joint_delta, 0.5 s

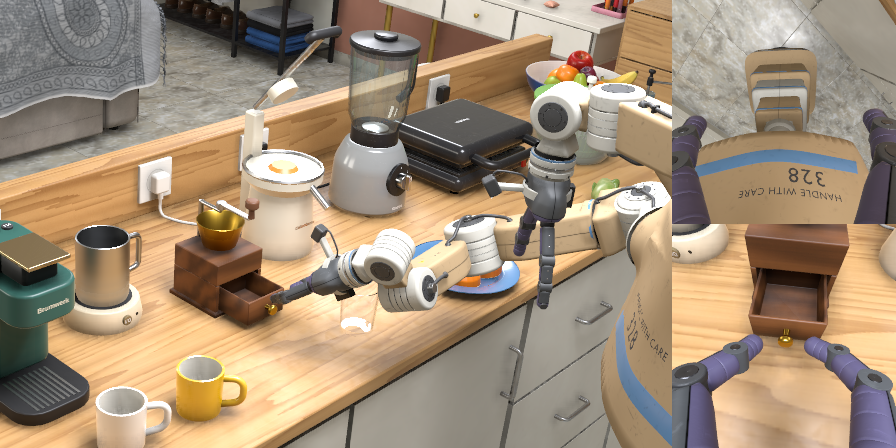R joints 65 24 -75 84 68 -104 114, 594 -341 81, 62 -51 -60, -64 -77 0, 34, tips 0 -26 146, 0 25 147. L joints 167 -16 -125 75 -22 83 -56, 282 -30 309, 0 0 -100, 0 -100 0, 126, tips 0 75 146, 0 -74 147. Torso joints 485. Camera 702 1307 1009, -10 -90 -43, -99 6 10

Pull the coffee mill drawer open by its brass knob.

R517541534593487473444501t500500500i500500500 L500500499500500500499500
